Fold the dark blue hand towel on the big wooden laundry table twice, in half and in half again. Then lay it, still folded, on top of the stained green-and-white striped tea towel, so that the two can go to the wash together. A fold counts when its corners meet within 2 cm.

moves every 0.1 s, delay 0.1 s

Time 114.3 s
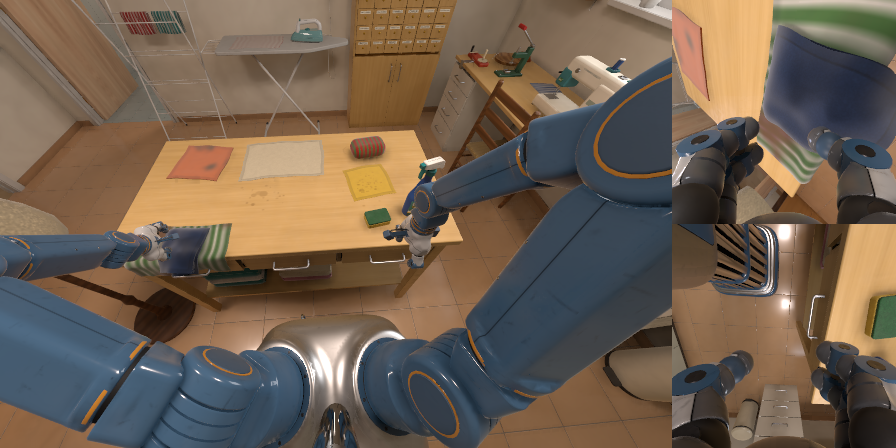C556 R551640325500600500492500600056t500460616i515539618m485539618e561521282 L355663341478579557530562427044t500534616i515468618m485468618e385559266

L502498455511509503500t500503500i500497500m500497500
L502503459512510503500
L500509462513510503500
L499515464514510502500
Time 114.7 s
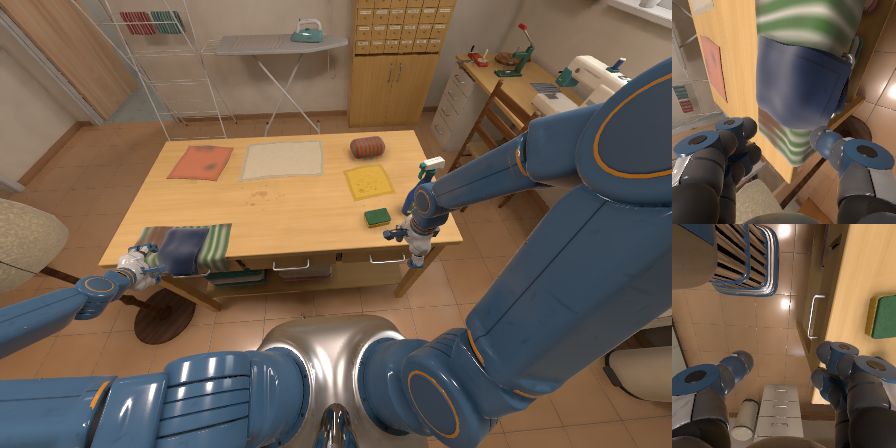C556 R551640325500600500492500600056t500460616i515539618m485539618e561521282 L356662320484566574515575436049t500537616i515465618m485465618e378575223

L498519469514510502500
L497521473513509502500e532598437
L498525480512506502500e533583463
L500527489511502501500e531569481
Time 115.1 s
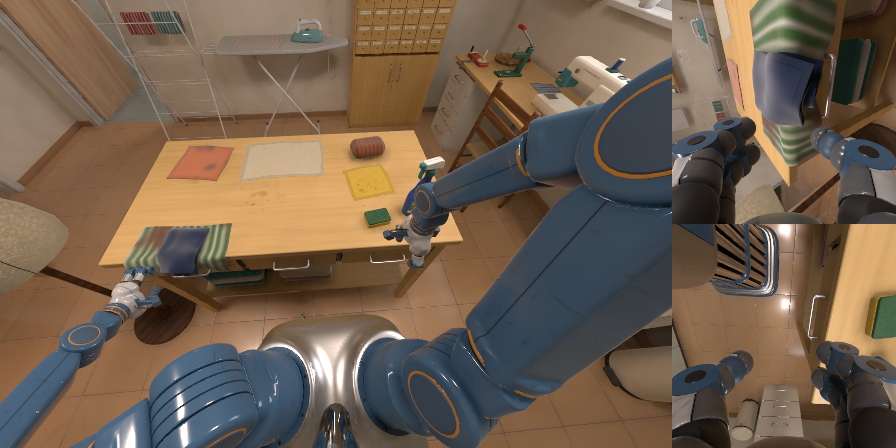C556 R551639325500600500492500600056t500460616i515539618m485539618e561521282 L356669308492552585505586448050t500537616i515465618m485465618e385605199

L501530494510500501500
L501531495509500501500
L501520497506500500500
L501507499
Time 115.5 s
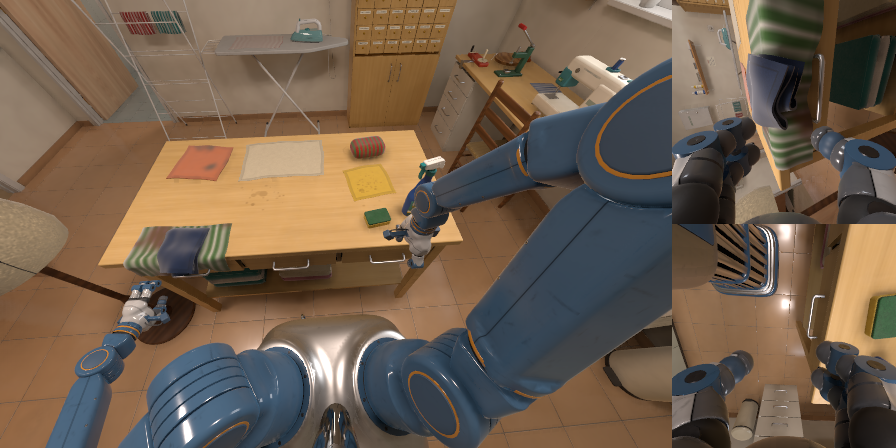C556 R551639325500600500492500600056t500460616i515539618m485539618e561521282 L355682304493538592502593462050t500537616i515465618m485465618e399634194

hold
hold
L502509501506500500500t500501500i500498500m500498500
L504519503513500501500t500503500i500497500m500497500e528544513
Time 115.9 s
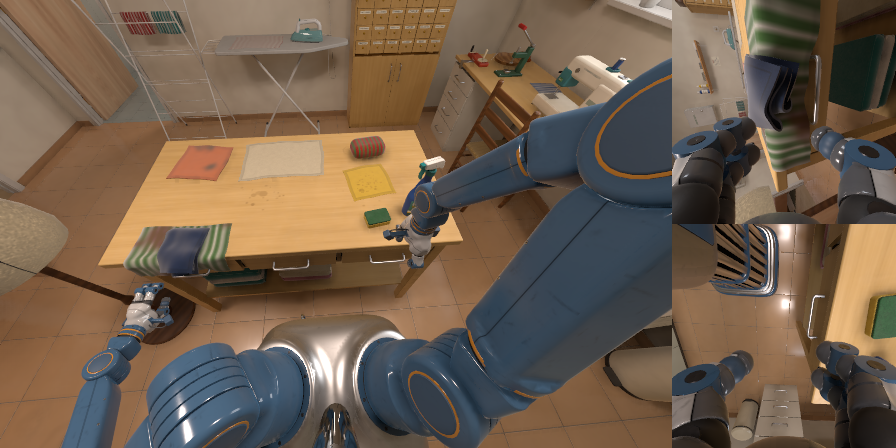C556 R551639325500600500492500600056t500460616i515539618m485539618e561521282 L356684304493536593503593464050t500537616i515465618m485465618e401637194

L506524504515500501500e529544518
L507523504515500501500e519533520
L507523504515500501500e506519520
L505521503514500501500e496509519
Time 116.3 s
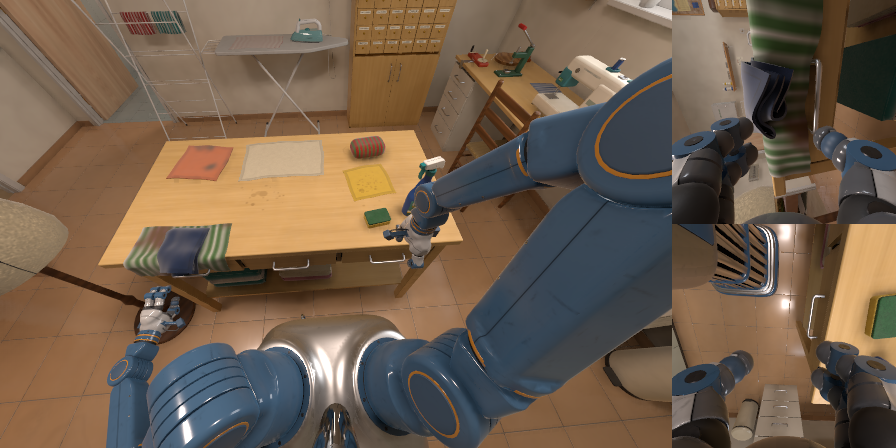C556 R551639325500600500492500600056t500460616i515539618m485539618e561521282 L358693305493515599501599485055t500540616i515462618m485462618e412654201

L502513501509499501500e494504513
Le498501504
hold
L500499500
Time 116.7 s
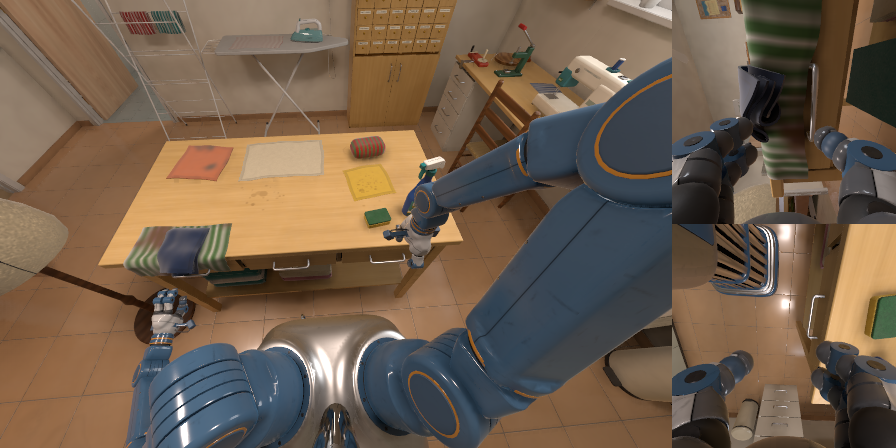C556 R551639325500600500492500600056t500460616i515539618m485539618e561521282 L359699306492502600500600498055t500540616i515462618m485462618e411657206

Lt500502500i500498500m500498500
L502499501502500500500t500507500i500492500m500492500
L505497502504500501500t500513500i500487500m500487500e500501502
L507497503505500501500t500515500i500484500m500484500e498500502
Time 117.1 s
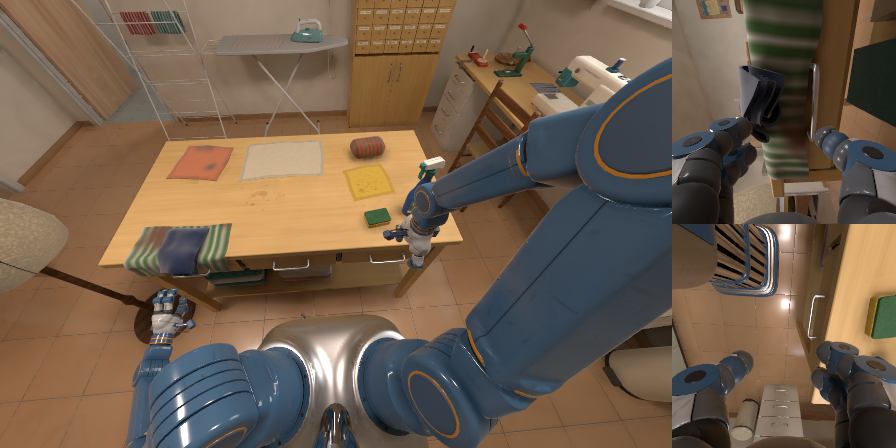C556 R551639325500600500492500600056t500460616i515539618m485539618e561521282 L360699306492501600500600500059t500542616i515460618m485460618e411657207

L506497504505500500500i500488499e498501502
L506497504505500500500t500507499m500493499e499502504
L505497504505500500500e499501504
L505497505505500500500e498501505
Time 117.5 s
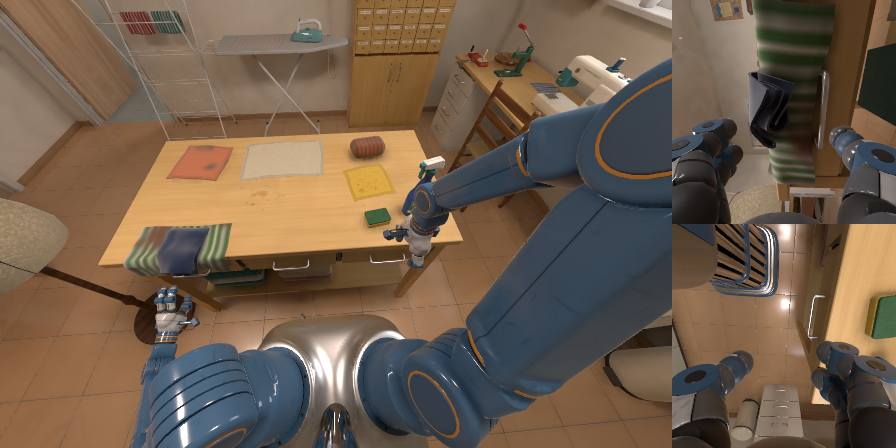C556 R551639325500600500492500600056t500460616i515539618m485539618e561521282 L363697308492492599499600508088t500556616i515446617m485446618e410658208

L505497506505500501500e498502505
L504496506505500501500e498502506
L503497506505500500500e497501507
L503497506505500500500e497501507
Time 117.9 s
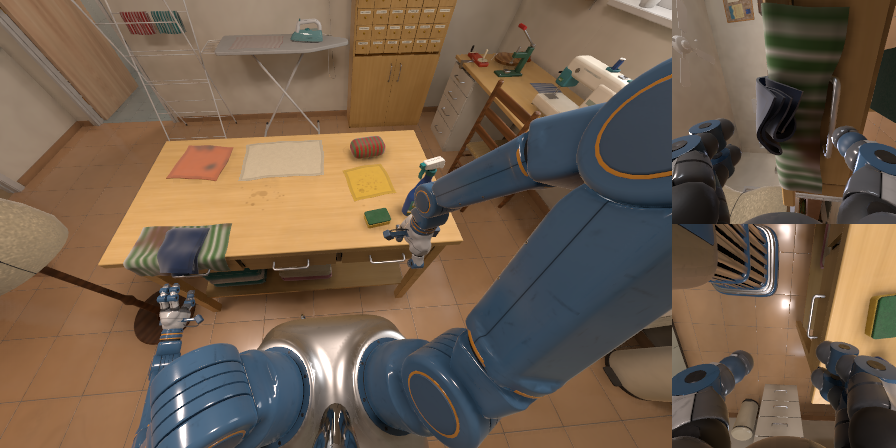C556 R551639325500600500492500600056t500460616i515539618m485539618e561521282 L364696310492485599499599515090t500557616i515445617m485445617e410658210

L503496507504500501500e497501507
L502496507504500500500e497501508
L501496507504500500500e497501509
L501496510503500500500e497502509
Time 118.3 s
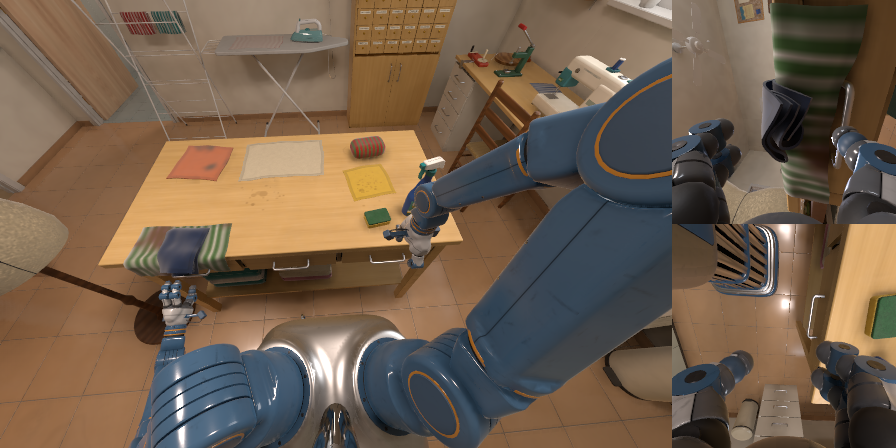C556 R551639325500600500492500600056t500460616i515539618m485539618e561521282 L365695313492479597498598521090t500557616i515445617m485445617e408658213

L501496512502500500500e496502509
L500496513502500500500
L500495514502500500500
L500495515502500500500
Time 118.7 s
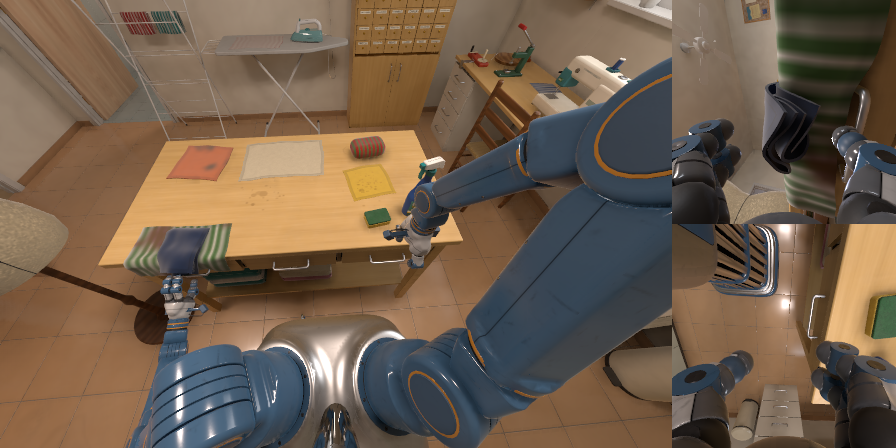C556 R551639325500600500492500600056t500460616i515539618m485539618e561521282 L366693318492475596498597525090t500557616i515445617m485445617e407659217

L499496514
L499497509501500500500e495499507
hold
hold
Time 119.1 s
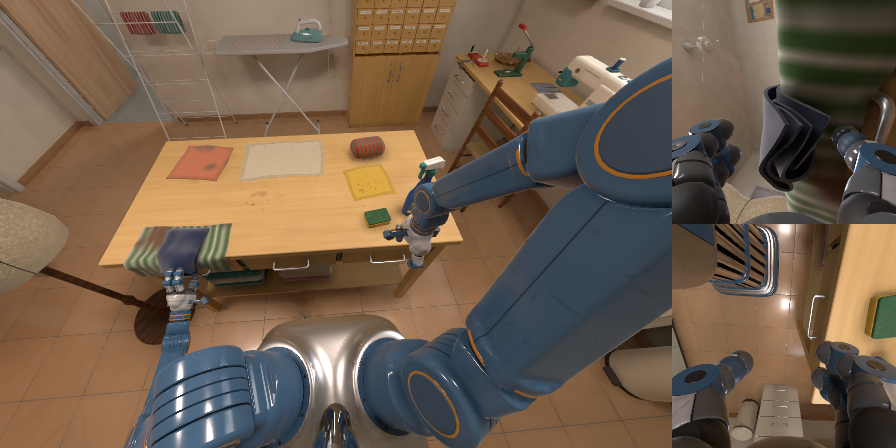C556 R551639325500600500492500600056t500460616i515539618m485539618e561521282 L365691324492472596498596528090t500557616i515445617m485445617e405660221

hold
L500496501t500498500i500502500m500501500
L500493502t500495501i500504501m500504501e496495497
L500493501499500500500t500495500i500505500m500505500
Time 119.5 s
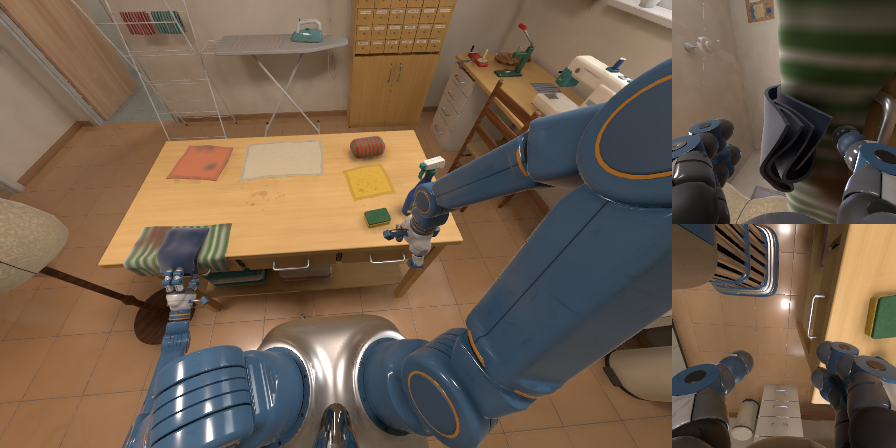C556 R551639325500600500492500600056t500460616i515539618m485539618e561521282 L365691324493472596498596528089t500557616i515445617m485445617e405659221

L500494500498500500500t500495500i500505500m500505500
L500495500496500500500t500496500i500505500m500504500
L500496499495500500500t500495500i500505500m500505500
L500496499495500500500t500495500i500505500m500505500
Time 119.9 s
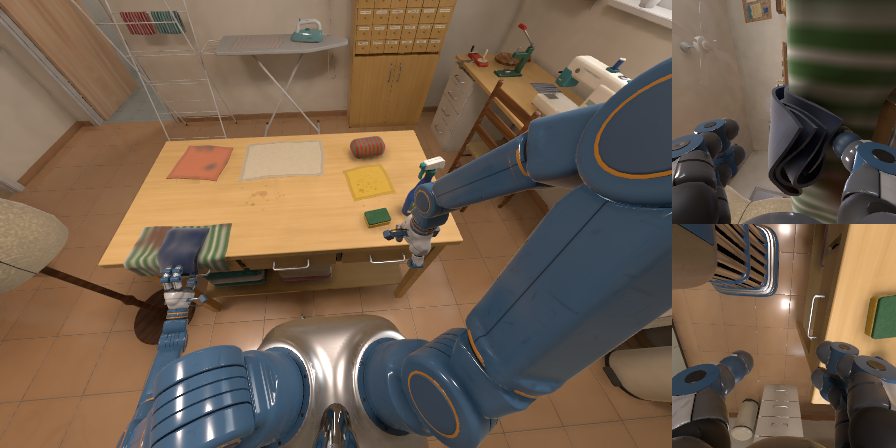C556 R551639325500600500492500600056t500460616i515539618m485539618e561521282 L365688325492476597498597524079t500552616i515450617m485450617e403657218

L500496499495500500500t500499500i500501500m500501500
L500496499495500499500t500496500i500504500m500503500
L500496499495500499500t500498500i500502500
L500497499494500500500t500492500i500508500m500508500
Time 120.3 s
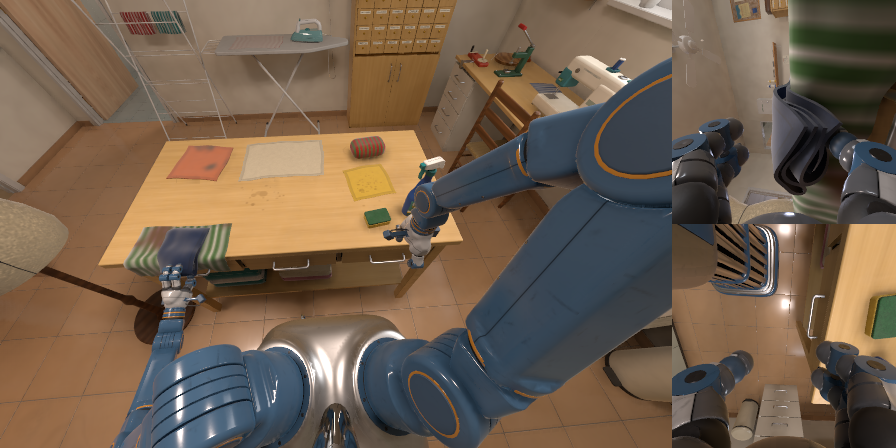C556 R551639325500600500492500600056t500460616i515539618m485539618e561521282 L365686324492483598499599517072t500548616i515453617m485453617e402654214

L500497500494501500500t500489500i500511500m500511500
L500497500494501500500t500496500i500503500m500503500
L500497500494500499500t500499500i500501500m500501500
L500497500494500499500t500496500i500504500m500505500
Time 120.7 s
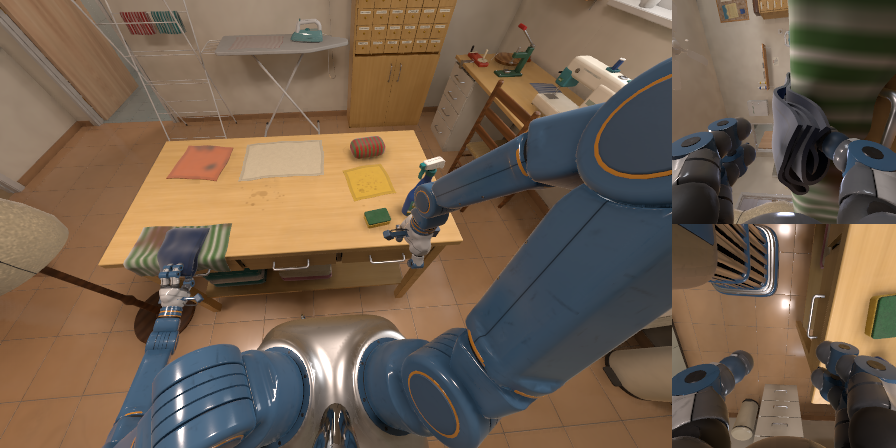C556 R551639325500600500492500600056t500460616i515539618m485539618e561521282 L365685324493492599499600508056t500540616i515461617m485461618e399650211

L500498500494500500500t500495499i500504499m500504499
L500498501494500500500t500498500i500502500m500502500
L500498501494500500500t500498500i500502500m500502500
Lt500494498i500504499m500505499
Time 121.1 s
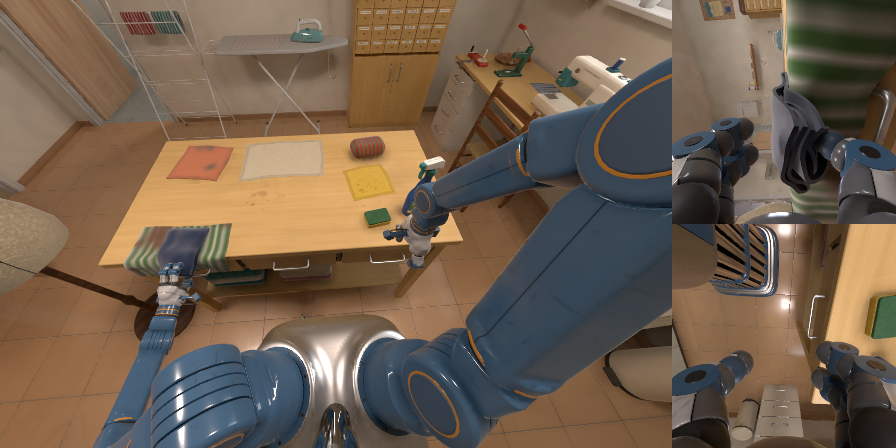C556 R551639325500600500492500600056t500460616i515539618m485539618e561521282 L365684324493502600500600498051t500537616i515463617m485463617e397646209

Lt500499500i500501500m500501500
Lt500495499i500504499m500504499
L500499500t500502501i500500501m500500501
hold
Lt500500501i500500501m500500501
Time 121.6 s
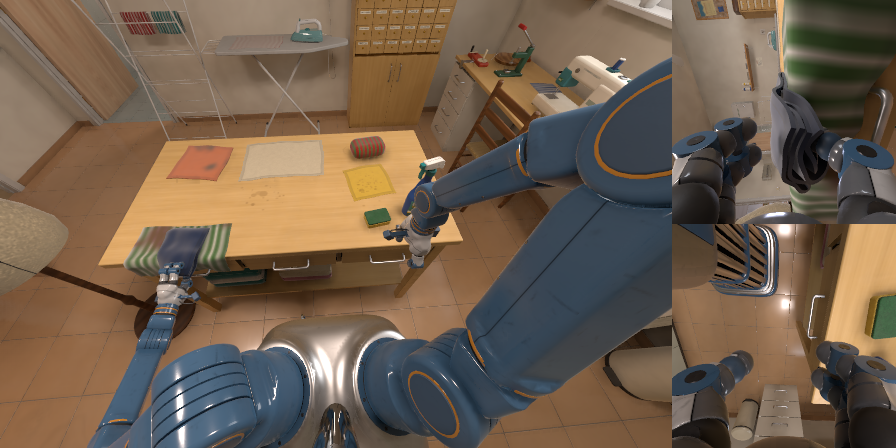C556 R551639325500600500492500600056t500460616i515539618m485539618e561521282 L365684325493505600500600495045t500534615i515466617m485466617e397644208

L500500500498500499500t500495500i500505500m500505500
L500500500497500499500t500495500m500506500
L500500501497500500500t500495500i500506500m500506500
L500500501496500500500t500495500i500505500m500506500
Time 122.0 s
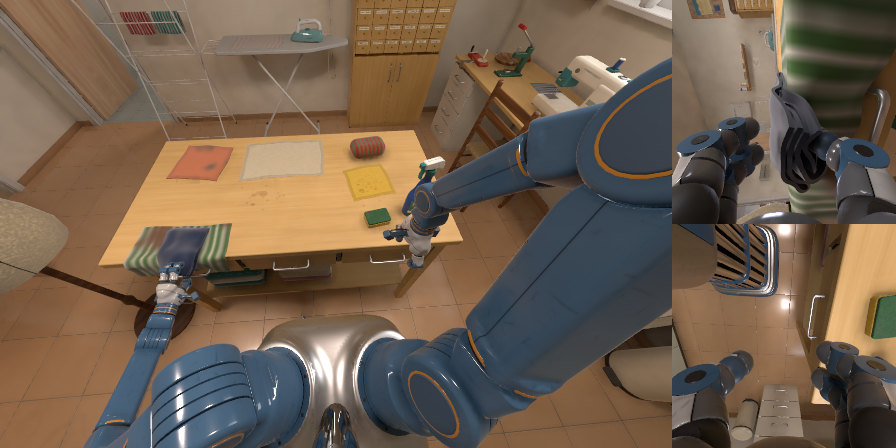C556 R551639325500600500492500600056t500460616i515539618m485539618e561521282 L365684325492508599501600492039t500531616i515469617m485470618e396643208

L500499501496500500500t500495500i500505500m500506500
L500499500496500500500t500495500i500506500m500506500
L500500500497500500500t500495500i500506500m500506500
L500500501497500500500t500495500i500506500m500506500
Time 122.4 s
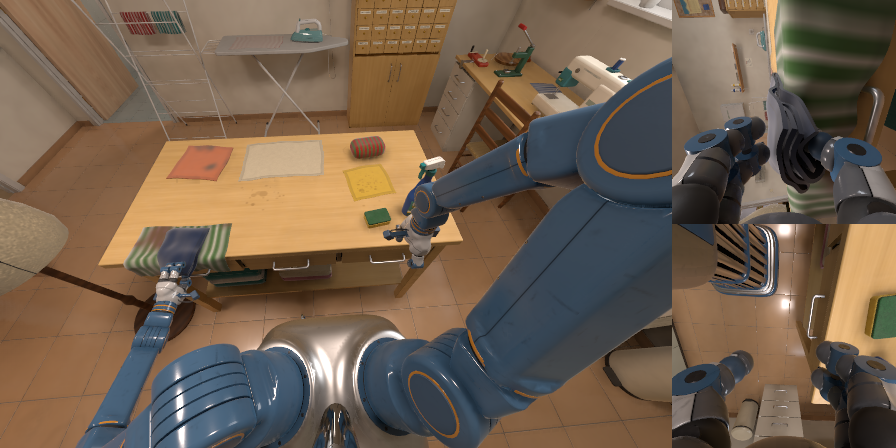C556 R551639325500600500492500600056t500460616i515539618m485539618e561521282 L365684325493513599501599487028t500526616i515475618m485476618e394641207

L500500501496500499500t500495500i500506500m500506500
L500499501496500499500t500495500i500506500m500507500
L500499501496500500500t500495500i500506500m500507500
L500500501496500500500t500494500i500506500m500508501
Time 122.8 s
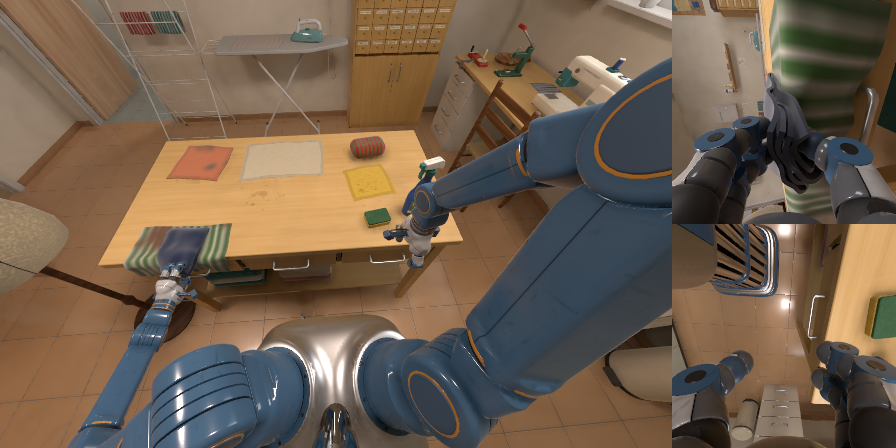C556 R551639325500600500492500600056t500460616i515539618m485539618e561521282 L365684325493519598502598481017t500521616i515481618m485482618e392638207

L500500500496500500500t500494499i500507500m500509501
L500500500497500500500t500493499i500508502m500510500
L500500500498500500500t500495499i500509501
Lt500498499i500509499m500506499
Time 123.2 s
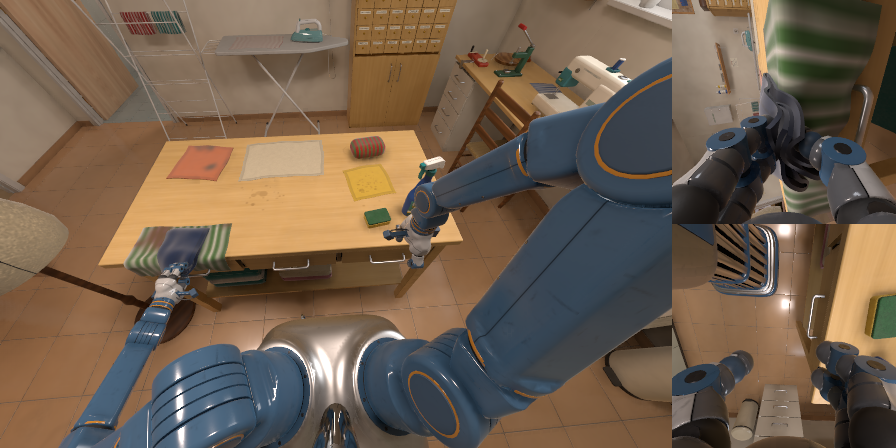C556 R551639325500600500492500600056t500460616i515539618m485539618e561521282 L365684326492524597502597476010t500518618i515485621m485487621e391635208

Li500509497m500503499
hold
Li500503498
Lt500490496i500504498m500505498
Lt500486493i500508496m500509496
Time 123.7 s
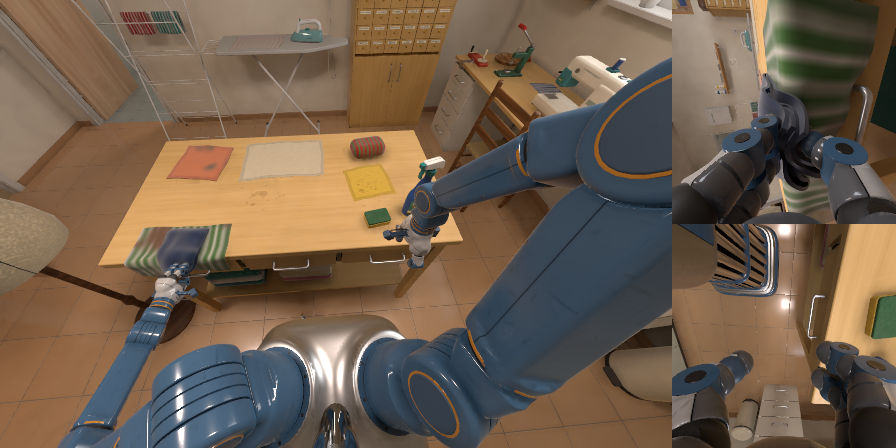C556 R551639325500600500492500600056t500460616i515539618m485539618e561521282 L365684326492524597502597476008t500521618i515491620m485489621e390635208

Lt500483491i500510495m500512494
Li500510495
Lt500484491
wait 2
L500492501498500503500
L500483503496500505500
L500480504496500506500
